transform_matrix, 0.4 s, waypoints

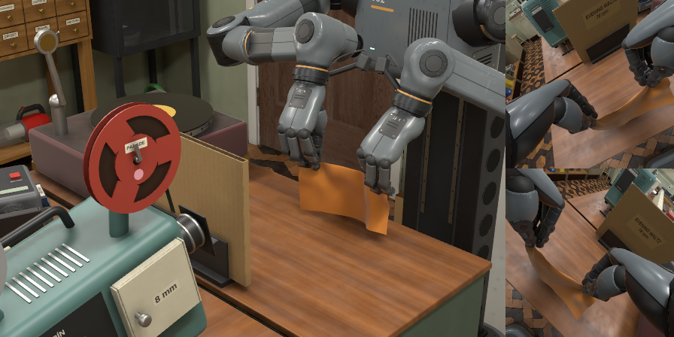R 504 90 975, -23 2 -97, 96 19 -22, 0, tips 17 41 124, 24 53 125, 6 50 125, -13 48 121. L 495 226 975, -23 -17 -96, -97 -1 23, 0, tips 14 -39 124, 24 -49 125, 6 -50 126, -13 -48 121. Camera 1504 980 1584, -63 -66 -42, -72 70 -2
right matrix: -0.182 0.956 -0.229 0.504 0.981 0.192 0.019 0.090 0.062 -0.221 -0.973 0.975; gripper: 0.000; thumb: 0.017 0.041 0.124; index: 0.024 0.053 0.125; middle: 0.006 0.050 0.125; ring: -0.013 0.048 0.121
left matrix: 0.053 -0.972 -0.228 0.495 -0.986 -0.015 -0.167 0.226 0.159 0.234 -0.959 0.975; gripper: 0.000; thumb: 0.014 -0.039 0.124; index: 0.024 -0.049 0.125; middle: 0.006 -0.050 0.126; ring: -0.013 -0.048 0.121

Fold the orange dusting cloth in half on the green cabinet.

right matrix: -0.085 0.894 -0.440 0.439 0.994 0.107 0.025 0.089 0.069 -0.435 -0.898 0.980; thumb: 0.023 0.080 0.101; index: 0.022 0.028 0.113; middle: 0.006 0.036 0.118; ring: -0.012 0.048 0.121
left matrix: 0.011 -0.892 -0.451 0.441 -0.984 0.070 -0.163 0.227 0.177 0.446 -0.878 0.982; thumb: 0.023 -0.080 0.101; index: 0.022 -0.025 0.111; middle: 0.006 -0.036 0.117; ring: -0.012 -0.048 0.121
